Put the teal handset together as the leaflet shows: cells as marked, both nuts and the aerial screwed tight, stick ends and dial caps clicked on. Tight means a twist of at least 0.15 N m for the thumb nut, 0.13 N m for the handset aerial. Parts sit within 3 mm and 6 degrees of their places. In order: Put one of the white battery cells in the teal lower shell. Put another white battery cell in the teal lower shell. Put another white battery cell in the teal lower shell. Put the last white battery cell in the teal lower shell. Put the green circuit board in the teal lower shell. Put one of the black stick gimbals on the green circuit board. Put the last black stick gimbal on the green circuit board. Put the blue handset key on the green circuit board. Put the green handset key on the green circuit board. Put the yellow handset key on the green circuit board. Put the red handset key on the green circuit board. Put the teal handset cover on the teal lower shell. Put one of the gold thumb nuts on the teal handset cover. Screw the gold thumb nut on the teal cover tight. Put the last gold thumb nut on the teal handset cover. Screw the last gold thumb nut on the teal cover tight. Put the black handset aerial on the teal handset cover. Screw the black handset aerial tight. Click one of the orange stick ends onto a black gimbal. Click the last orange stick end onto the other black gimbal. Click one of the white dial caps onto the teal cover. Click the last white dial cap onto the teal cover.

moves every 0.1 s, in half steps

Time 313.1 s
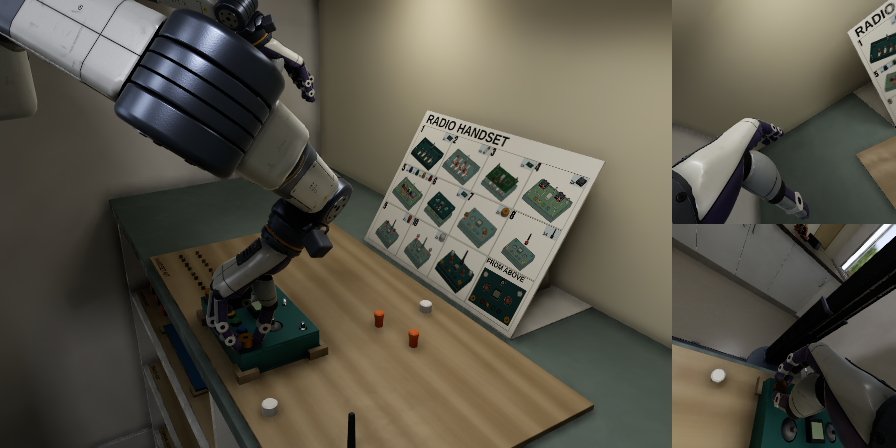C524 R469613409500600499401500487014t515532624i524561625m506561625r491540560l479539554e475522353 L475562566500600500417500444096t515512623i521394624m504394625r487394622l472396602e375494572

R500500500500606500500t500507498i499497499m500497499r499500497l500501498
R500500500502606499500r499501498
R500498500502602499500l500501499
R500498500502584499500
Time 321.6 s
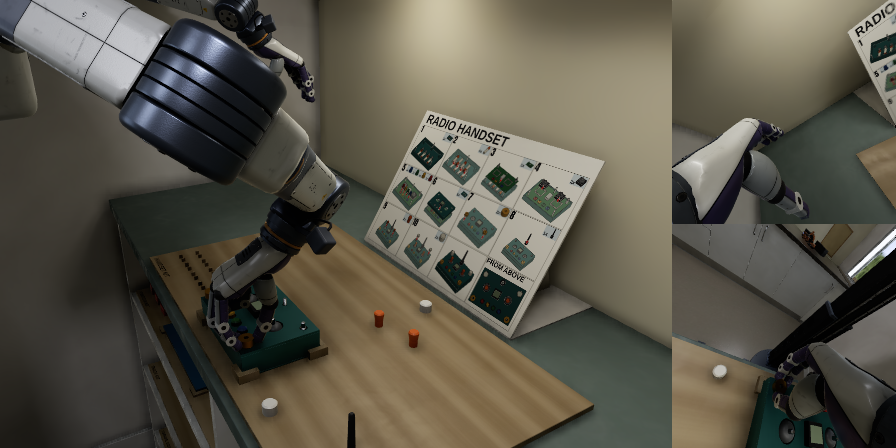C524 R469613409500600499404500472014t514532624i524561625m506559625r490540562l479540556e474522353 L475562566500600500417500444096t515512623i521394624m504394625r487394622l472396602e375494572

R499498498502604499500r500500497l500501498
R499498498502604499500
R500498500502600499500r500501497l500500498
R499498498502584499500
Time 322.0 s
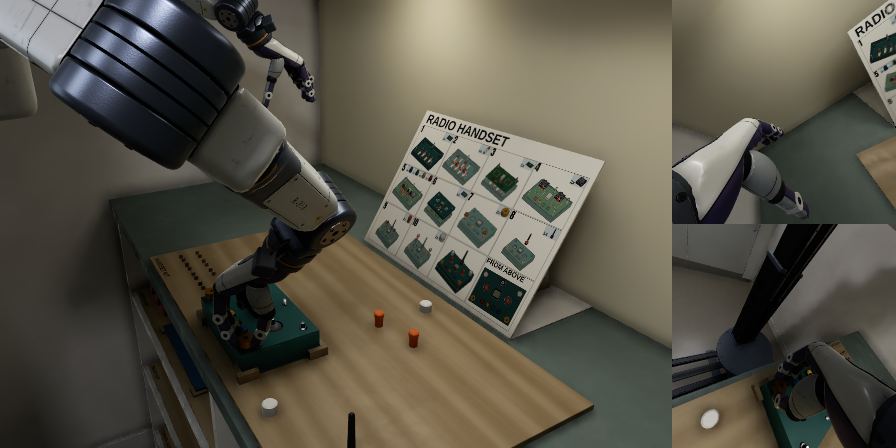C524 R469613409500600499408500539013t514532623i524561625m506559625r490540559l479541554e468516343 L475562566500600500417500444096t515512623i521394624m504394625r487394622l472396602e375494572

R499498498502564499500l500501498
R500498500502538499500
Rr499501499l500501498
hold
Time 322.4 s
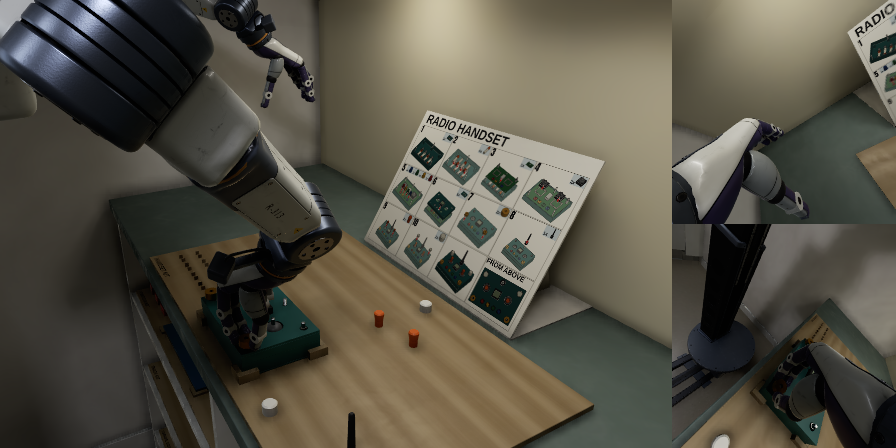C524 R469613409500600500429500570013t514532623i524561625m506559625r490541557l478542552e465512339 L474562566500600500417500444096t515512623i521394624m504394625r487394622l472396602e375494572

hold
Rt502506499i499496499m500497500r500502499
hold
hold
R498498501m500498499l500500501
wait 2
R500498500498496501500
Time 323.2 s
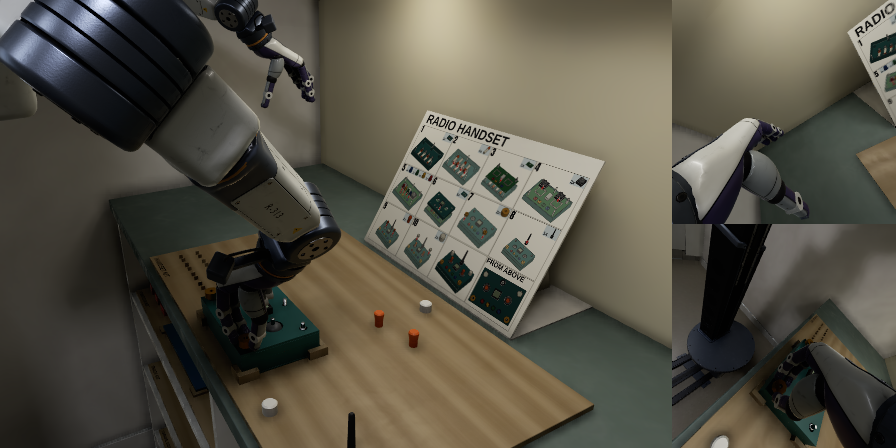C524 R469613409500600500429500570014t515531624i524561625m506559625r490543556l478542551e465512339 L475562566500600500417500444096t515512623i521394624m504394625r487394622l472396602e375494572

R500498500498492501500t501503500i499498500m500499500
R500498500500484500500t500499500i500501500m500501500
R500500500500474500500t500497500i500503500m500503500
R500500500500452500500t500497500m500503500
